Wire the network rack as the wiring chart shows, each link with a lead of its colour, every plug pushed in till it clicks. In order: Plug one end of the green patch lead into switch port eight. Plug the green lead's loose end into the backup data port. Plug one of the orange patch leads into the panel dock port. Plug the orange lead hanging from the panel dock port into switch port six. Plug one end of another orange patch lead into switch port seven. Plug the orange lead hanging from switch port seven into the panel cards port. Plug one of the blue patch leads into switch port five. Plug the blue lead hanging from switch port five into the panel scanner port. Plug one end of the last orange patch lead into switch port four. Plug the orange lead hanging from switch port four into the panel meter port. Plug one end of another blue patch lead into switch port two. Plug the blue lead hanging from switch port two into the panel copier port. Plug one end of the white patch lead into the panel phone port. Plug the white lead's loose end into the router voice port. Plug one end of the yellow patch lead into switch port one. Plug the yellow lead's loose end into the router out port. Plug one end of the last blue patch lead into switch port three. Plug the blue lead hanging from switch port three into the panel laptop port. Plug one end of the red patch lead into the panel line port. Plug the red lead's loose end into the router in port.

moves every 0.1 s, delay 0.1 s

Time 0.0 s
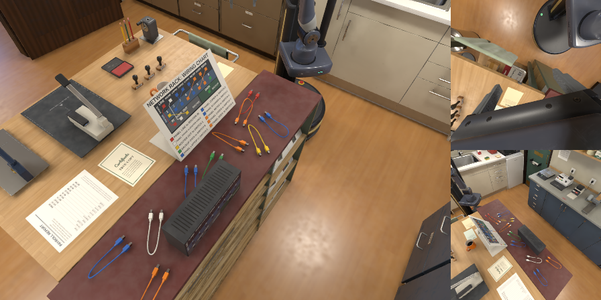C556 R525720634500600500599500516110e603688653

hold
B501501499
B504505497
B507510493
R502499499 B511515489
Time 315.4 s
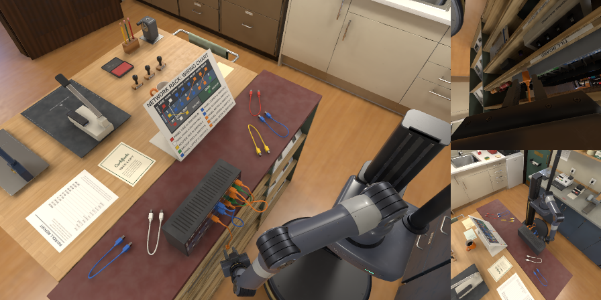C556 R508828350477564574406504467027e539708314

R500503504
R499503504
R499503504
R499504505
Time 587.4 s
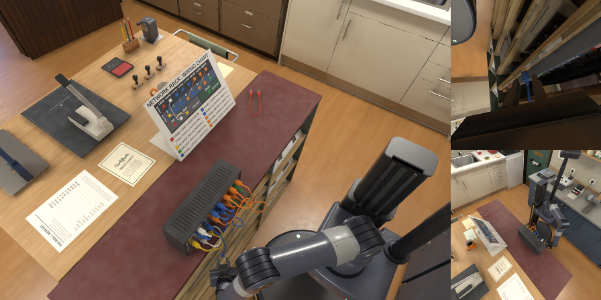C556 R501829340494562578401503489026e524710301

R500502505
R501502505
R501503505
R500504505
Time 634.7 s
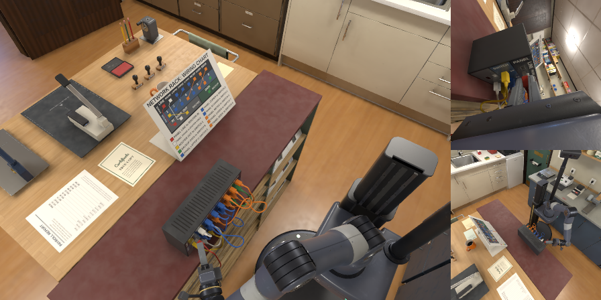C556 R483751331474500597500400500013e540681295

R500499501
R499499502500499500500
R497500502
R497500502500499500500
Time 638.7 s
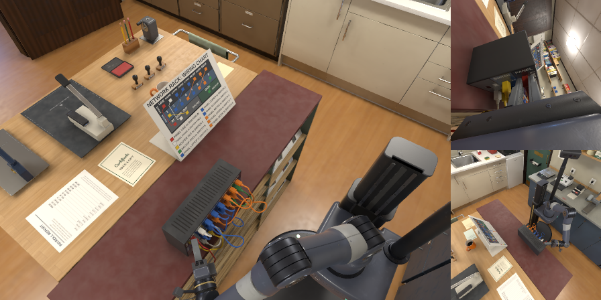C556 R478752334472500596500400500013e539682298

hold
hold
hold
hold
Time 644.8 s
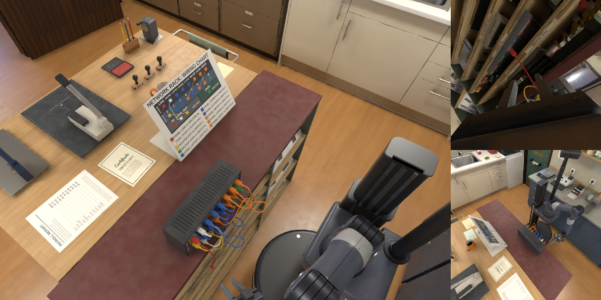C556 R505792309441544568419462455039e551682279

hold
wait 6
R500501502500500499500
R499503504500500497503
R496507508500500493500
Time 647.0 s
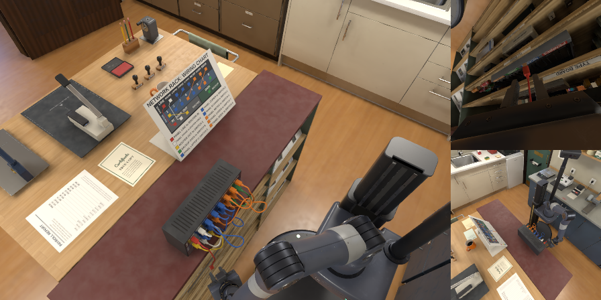C556 R494812324466572560414503448031e535688298

R500500501500500500494
R501499501500500500500
hold
hold
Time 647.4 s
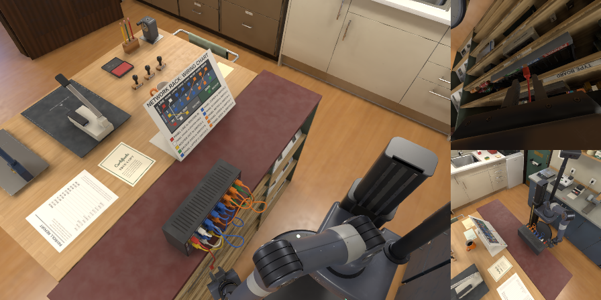C556 R494812324467573559415504447028e535688298

hold
R500501501
R499502501500501500500
R499503502
R498504503501501499500
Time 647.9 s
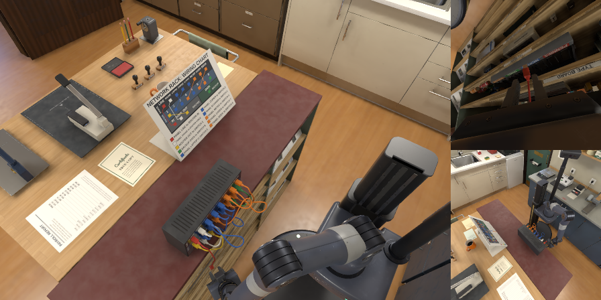C556 R494813324467573560415504448028e534689298

R498504503501501499500
R498504503
R498504503500501500500
R498504503
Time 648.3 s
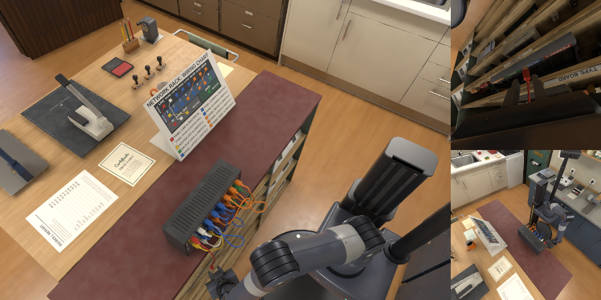C556 R493815326469573561414506449028e533691299

R498504502501501500500
R498504502
R498504503500501499500
R499503504
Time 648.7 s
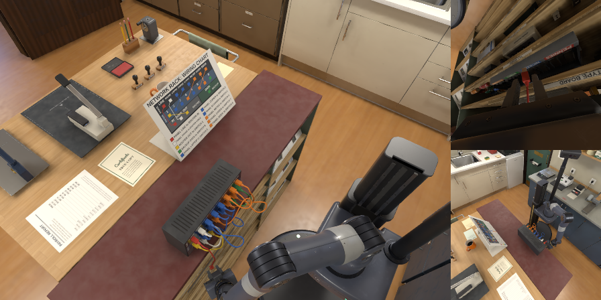C556 R492817326470573562413506450028e531693299

R499504503
R499504503
R498504504
R498504504
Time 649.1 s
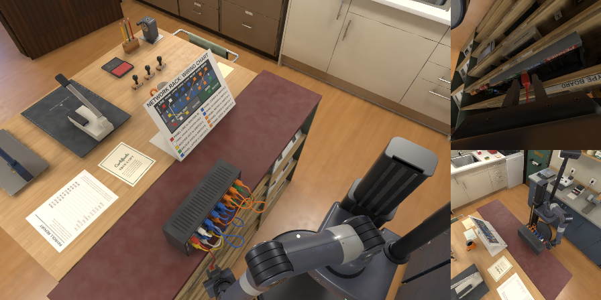C556 R491819328471573562413507451028e530695300

R499504504
R500503503
R500502502
R500501501
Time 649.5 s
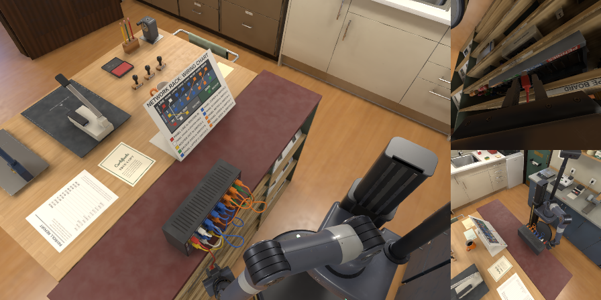C556 R490821329471573562413507451028e529697301

hold
hold
R500500501500500500472
hold
hold
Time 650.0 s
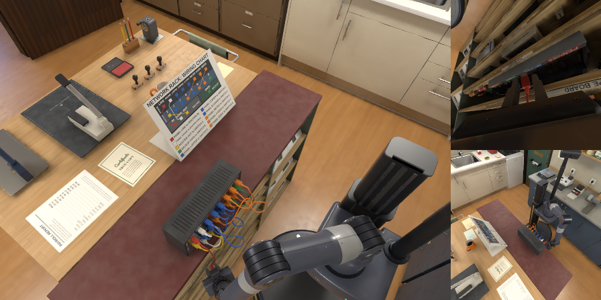C556 R490821330471573562413507451024e529697301

R501499500
hold
hold
R502497499
R504495498
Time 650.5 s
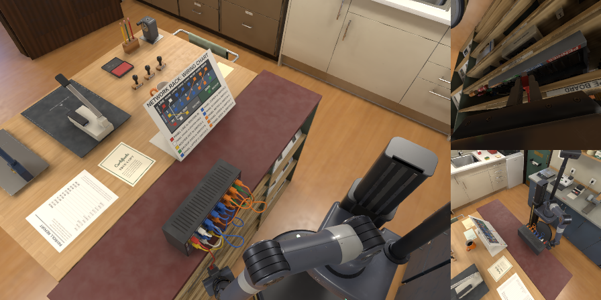C556 R490821330471573562413507451015e529697301

R508491496
R510489495
R512486493500501501500
R511485492499502503500
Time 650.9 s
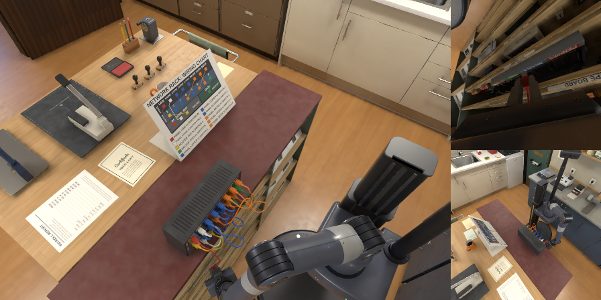C556 R493818328471573562413507451015e531694300

R509485491498504505500
R507486491497506507500
R505488491495508510500
R505490490494509512500
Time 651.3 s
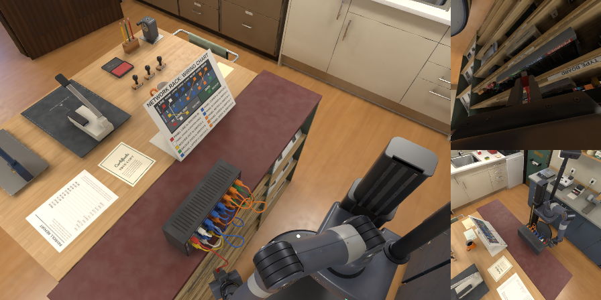C556 R496812324469573561410499455015e535688297

R504490490493510513500
R504489491493509513500
R504489491493509512500
R504489490492510512500
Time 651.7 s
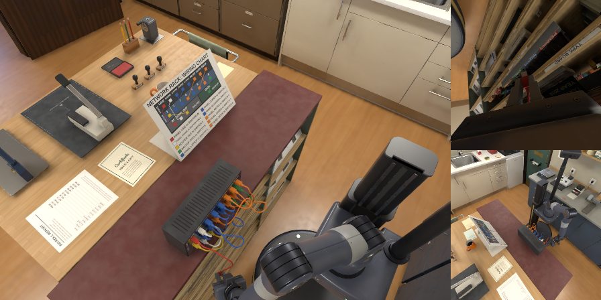C556 R498807320464572559407479469015e539683295

R505490490492510512500
R506489491492509512500
R506489491492509512500
R505490491491510512500
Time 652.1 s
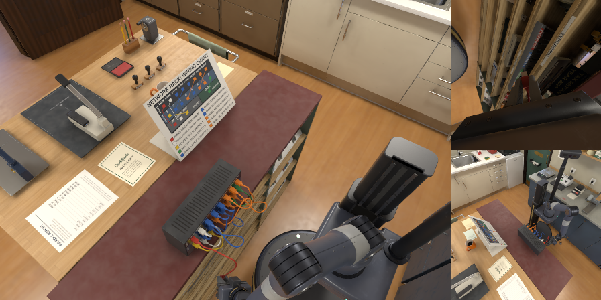C556 R500803315459572556410459487015e543679293

R505490491491510512500
R505489492491509512500
R504489492491509512500
R503489491490510511500
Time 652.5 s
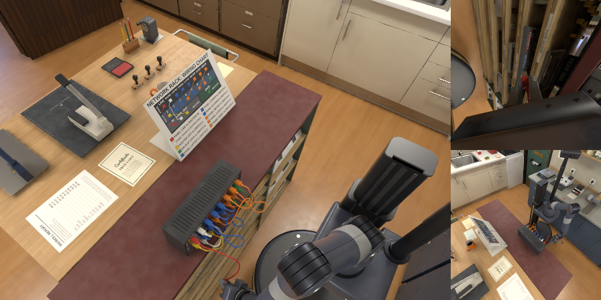C556 R502798311454571552418443506015e548675292

R503489491490510511500
R502489492489510511500
R500489495490510511500
R499488497490510511500
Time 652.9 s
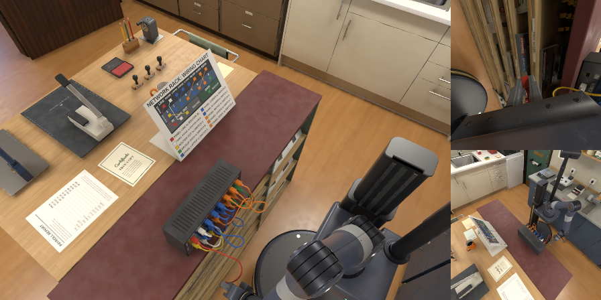C556 R503794307449571549431433527015e552671292

R499487499490510510500
R499487500490510510500
R499488500490510510500
R499488500490510510500
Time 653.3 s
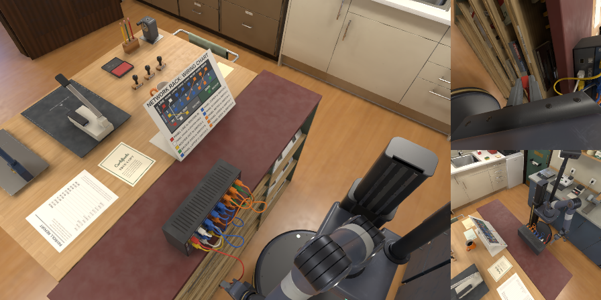C556 R503789306445570546448429547015e556667294

R499488501490510509500
R500488501490509509500
R500493501494506506500
R500497501
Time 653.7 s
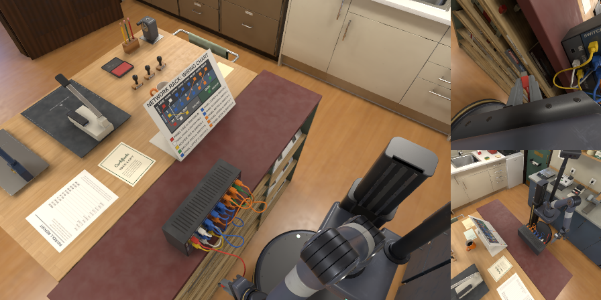C556 R502784306442569544466431564015e559663296

hold
hold
R499495501495504503500
R497491502491509507500
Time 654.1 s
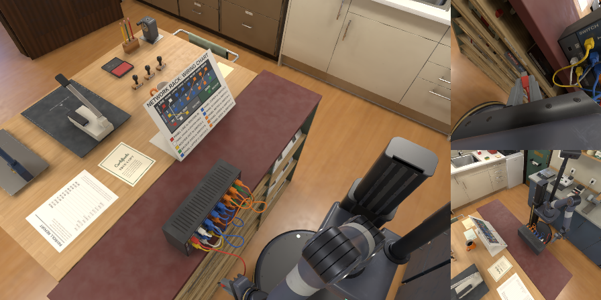C556 R502783307442569544468431565015e559663296

R497490504489511509500
R496491505489511510500
R495491506490511509500
R495492507490512509500
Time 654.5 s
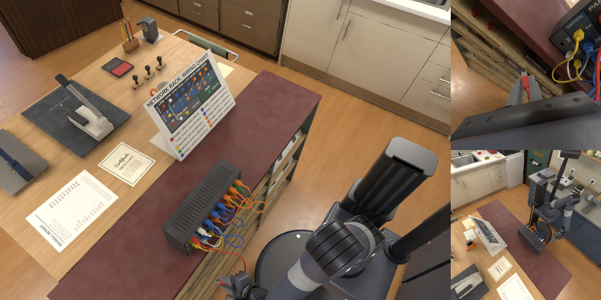C556 R501779308440568542487440579015e561660299

R495492507489512509500
R495492507489512509500
R495492506489511509500
R494492506489511510500
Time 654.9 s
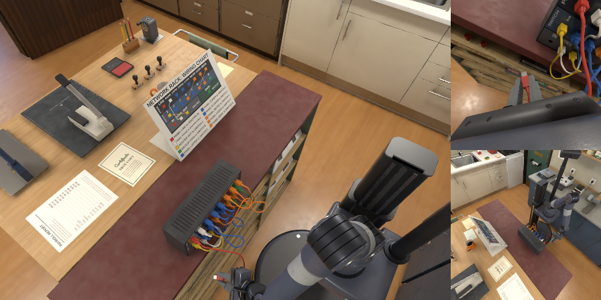C556 R498776311438567542509453588015e562658302

R494492507490512509500
R493493507490512509500
R493494506489512509500
R492495506489511509500
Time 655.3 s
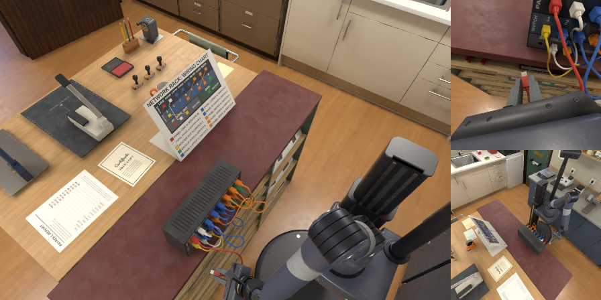C556 R496773313437565542530470591015e562657305

R491497507490511508500
R491499507490511508500
R490500507491510507500
R489501509493508506500
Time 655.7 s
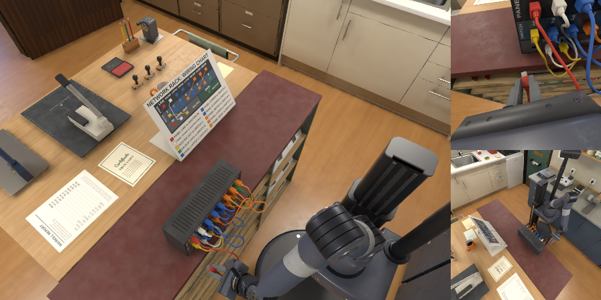C556 R492772316436564543548489587015e561658306

R487502511495505504500
R486502512497503502500
R485501512
R485500512
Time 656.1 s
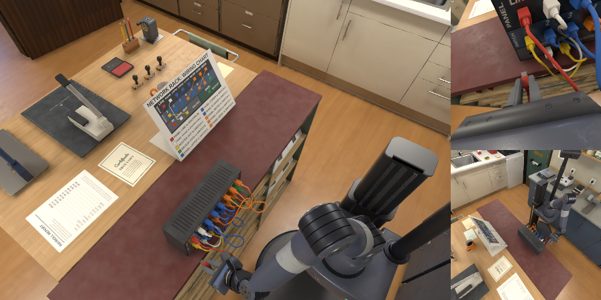C556 R486772320436563544556500583015e557659309

R489500512
R494501512
R499500511
R504500510
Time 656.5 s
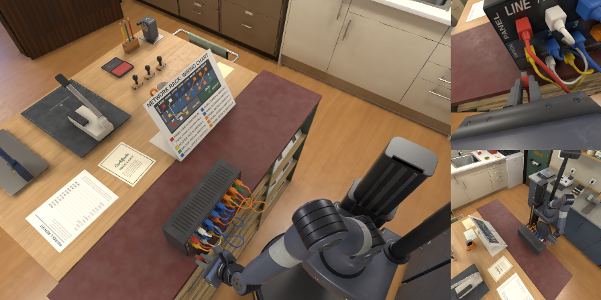C556 R481773325436563544556500583015e555660312

R505499510
R505499509
R504500507
R503500504
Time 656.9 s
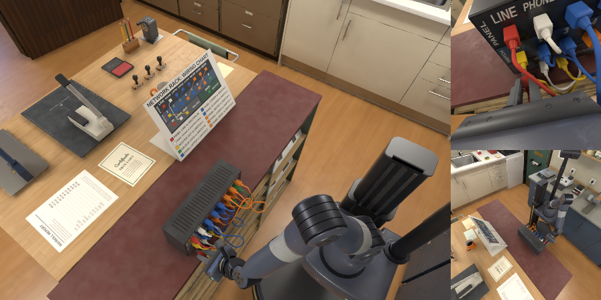C556 R483773329436563544556500583015e555659314

hold
hold
hold
R500500501
R499500502
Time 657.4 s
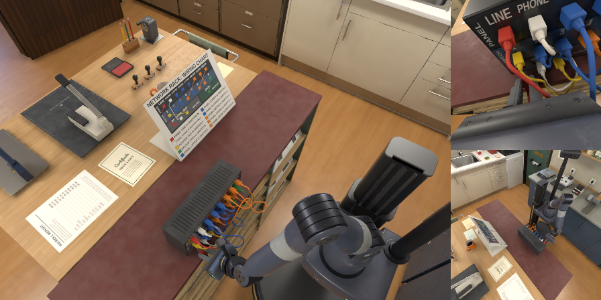C556 R483773330436563544556500583015e555659315

R498500502
R498501503
R497501503
R497501503
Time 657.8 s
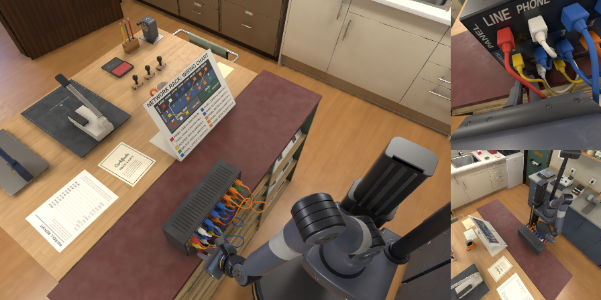C556 R482773331436563544556500583015e554660315

R498501502
R498500502
R498499501
R498499501
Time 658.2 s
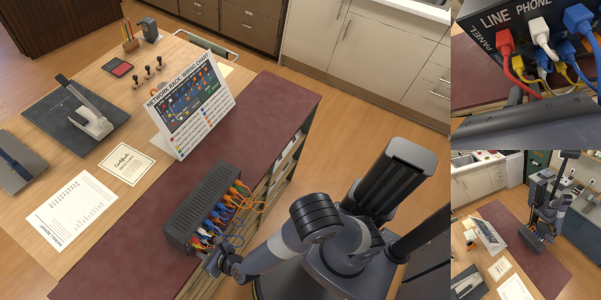C556 R481774332436563544556500583015e554660316

R499499502
R499499502
hold
R499500502
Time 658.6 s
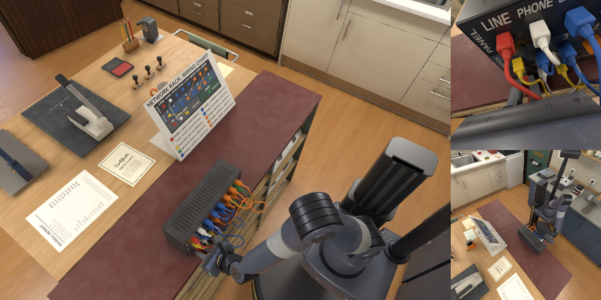C556 R480773333436563544556500583015e553660316

R498500502
R498500502
R499500503
R499500503
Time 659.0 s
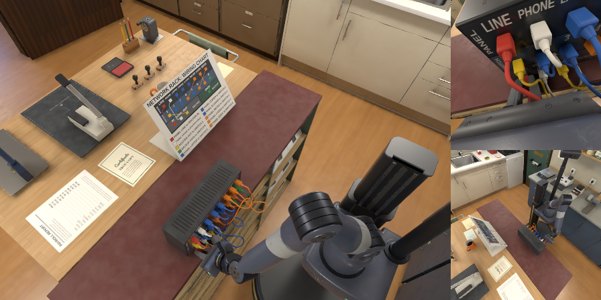C556 R480774333436563544556500583015e553661316

R498501503
R497501504
R497501504
R498501504
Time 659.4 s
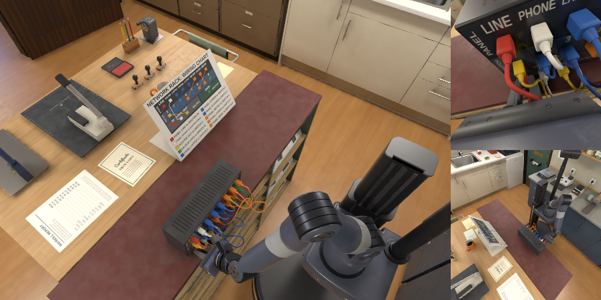C556 R479774333436563543556500583015e553661317

R498501504
R497501504
R496501504
R495501504
R495501504
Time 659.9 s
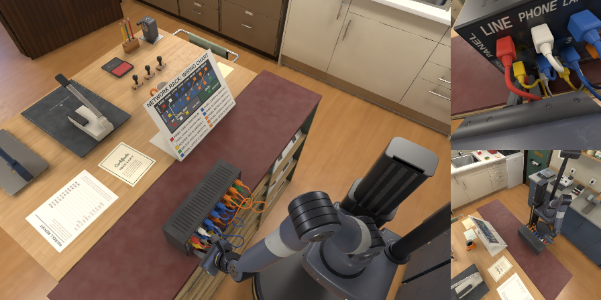C556 R479774334436563543556500583015e553661317

R495500504
R495501504
R495501504
R496501504
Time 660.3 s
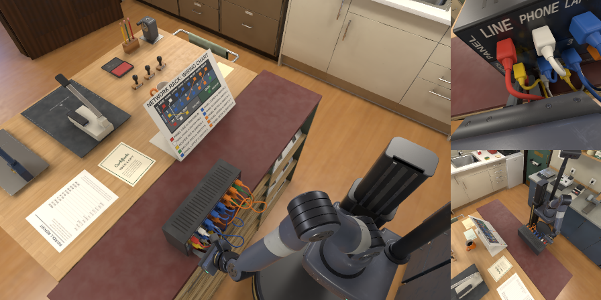C556 R478774334436563544556500583015e552661317

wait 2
R498501502
R499500501
R501501500
R503501500
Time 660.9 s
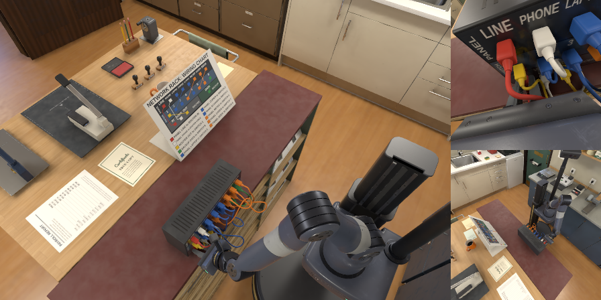C556 R478774334436563544556500583015e552661317

hold
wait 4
R501499500500500500500
hold
hold
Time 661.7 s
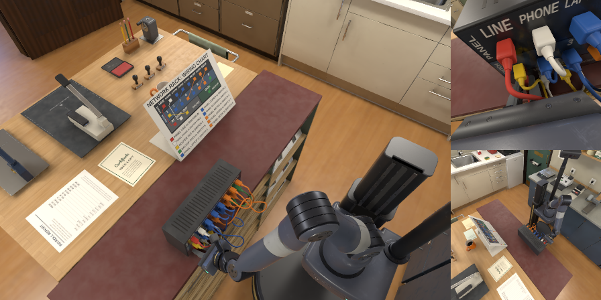C556 R478774334435562544556500583015e552661317

hold
R501499500
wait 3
R501499500500500500514
R501499500500500500510
hold
hold
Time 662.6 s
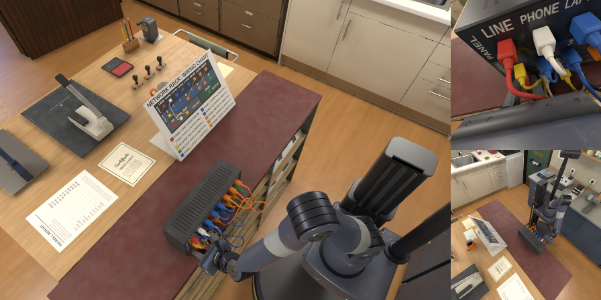C556 R478773334435562544556500583025e552661317

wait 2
R502500500
R504500499499500499500
R505498498
R505496497
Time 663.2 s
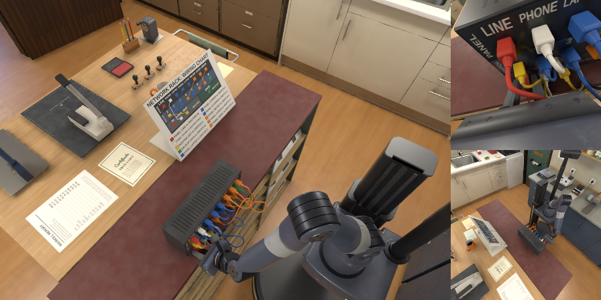C556 R479774334436563544556500583025e553661317

R507494496
R509493494
R511492493
R513491491
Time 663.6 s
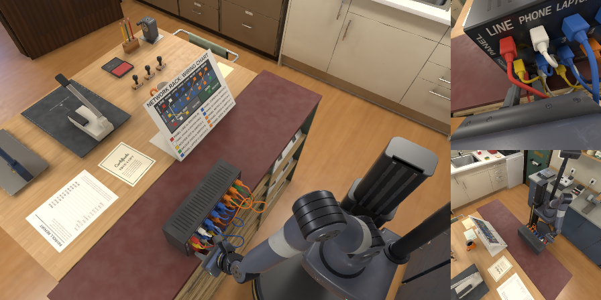C556 R481771332436563543556500583025e556659316

R515491490
R515490489
R515490489
R515489489500500500504
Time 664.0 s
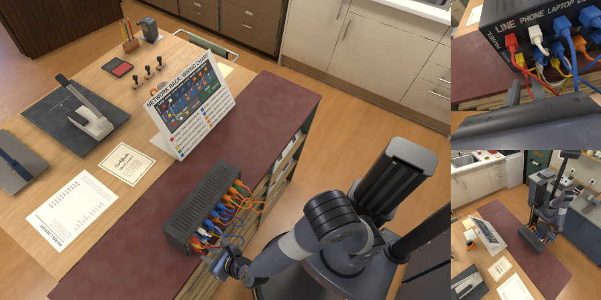C556 R487767328436563543556500583025e562655314

R515489489
R515489487
R514488485
R513487483500501500511
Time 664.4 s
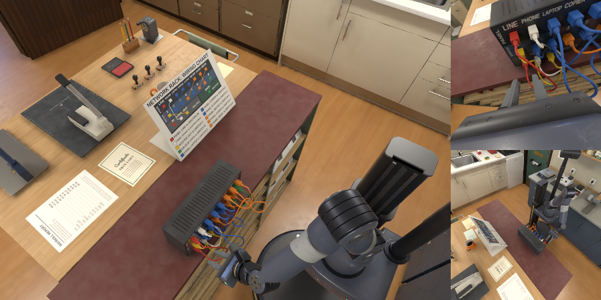C556 R494763322436563543556500583029e569652313

R513486481
R513485479501502501516
R513483480502504502500
R511480481502507503523
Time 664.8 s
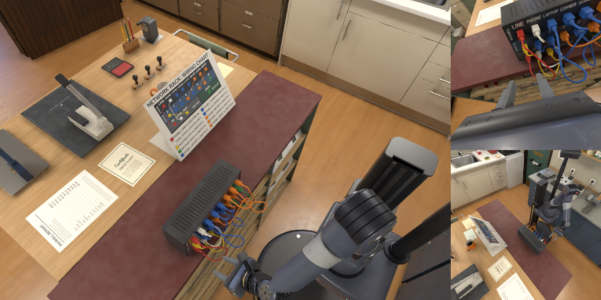C556 R500757314436562545557500582049e576649311

R510479483503510504500
R510479484504512504523
R508481487504511504500
R507483489504509504510
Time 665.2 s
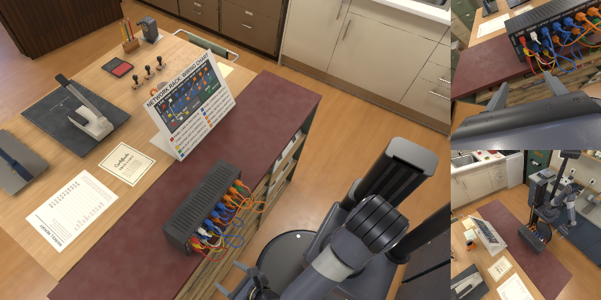C556 R504748306440557556568500573080e580648307

R505488492503507502500
R504492494501504501500
R502496498501502501500
hold
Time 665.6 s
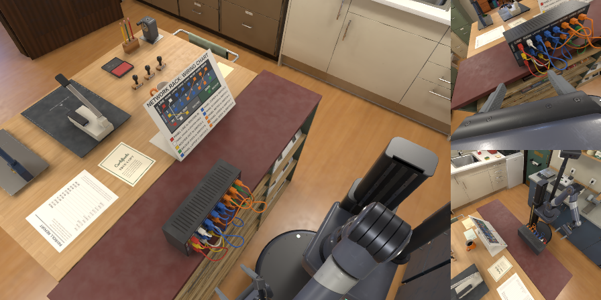C556 R507742302444552564575499566090e581649304

hold
hold
hold
hold
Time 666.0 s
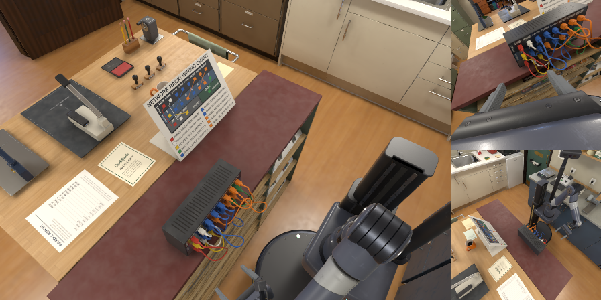C556 R507742302444552565576499565090e581649303

hold
hold
hold
hold
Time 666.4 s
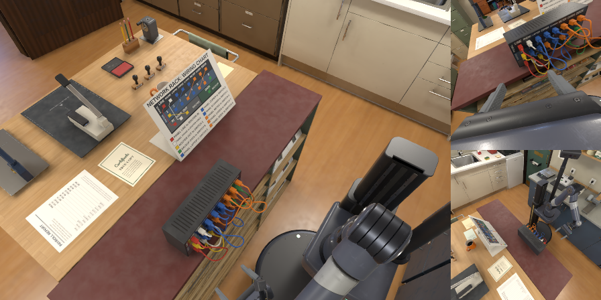C556 R507742302444552565576499566090e581649303

hold
hold
hold
hold
